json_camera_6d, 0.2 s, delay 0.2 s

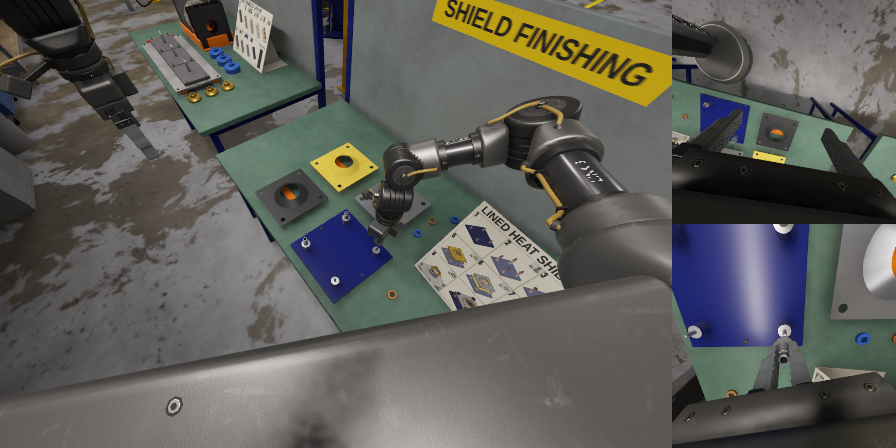R 137 45 737, 0 53 85, 64 -65 41, 15. L -388 -174 474, 0 53 85, -64 -65 41, 110. Base. Head -10 58. Camera 773, 0 -53 -85
{"right": {"position": [0.137, 0.045, 0.737], "rotation": [-0.765, -0.549, 0.338, 0.645, -0.648, 0.406], "gripper": 0.015}, "left": {"position": [-0.388, -0.174, 0.474], "rotation": [-0.764, 0.546, -0.343, -0.645, -0.648, 0.406], "gripper": 0.110}, "base": [0.000, 0.000, 0.000], "head": [-0.174, 1.013]}

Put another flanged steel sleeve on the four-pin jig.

{"right": {"position": [0.136, 0.049, 0.745], "rotation": [-0.764, -0.549, 0.339, 0.645, -0.647, 0.406], "gripper": 0.000}, "left": {"position": [-0.389, -0.174, 0.474], "rotation": [-0.764, 0.546, -0.343, -0.645, -0.648, 0.406], "gripper": 0.110}, "base": [0.000, 0.000, 0.000], "head": [-0.173, 1.013]}
